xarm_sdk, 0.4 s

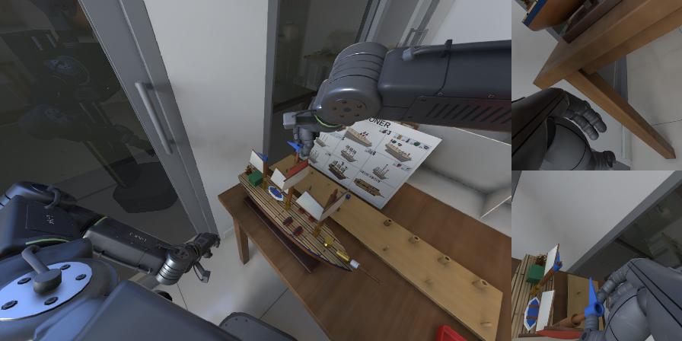R 473 48 1069, 2 -2 -100, 89 46 1, 4, tips 15 26 90, 16 48 92, 5 37 55, -9 35 48, -18 34 44. L 305 262 682, 9 0 -100, -100 0 -9, 21, tips 13 -23 105, 19 -57 105, 5 -56 105, -8 -34 55, -18 -32 50. Base. Camera 130 31 1316, 67 26 -69, 35 -94 0
right.set_servo_cartesian([473.4, 48.4, 1069.1, 179.3, 1.4, 117.6])
right.set_gripper_position(44)
right.move_thumb(14.6, 25.7, 90.3)
right.move_index(15.6, 47.6, 91.9)
right.move_middle(5.3, 37.4, 54.6)
right.move_ring(-8.8, 35.3, 48.3)
right.move_little(-18.0, 34.5, 43.7)
left.set_servo_cartesian([305.0, 262.1, 682.2, -175.1, 0.0, -90.2])
left.set_gripper_position(222)
left.move_thumb(12.7, -22.7, 104.5)
left.move_index(19.4, -56.5, 104.9)
left.move_middle(5.1, -56.1, 104.9)
left.move_ring(-8.2, -33.8, 55.4)
left.move_little(-17.5, -32.5, 49.8)
base.move(0.0, 0.0, 0.0)

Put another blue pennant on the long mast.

right.set_servo_cartesian([473.2, 48.1, 1056.6, 179.3, 1.5, 117.8])
right.set_gripper_position(0)
right.move_thumb(14.7, 28.5, 88.5)
right.move_index(16.3, 43.3, 89.1)
right.move_middle(5.3, 37.5, 54.6)
right.move_ring(-8.9, 35.5, 48.1)
right.move_little(-17.7, 34.5, 43.6)
left.set_gripper_position(223)
left.move_thumb(12.1, -22.8, 104.3)
left.move_middle(4.7, -55.9, 104.9)
left.move_ring(-8.2, -33.9, 55.5)
left.move_little(-17.3, -32.4, 49.8)
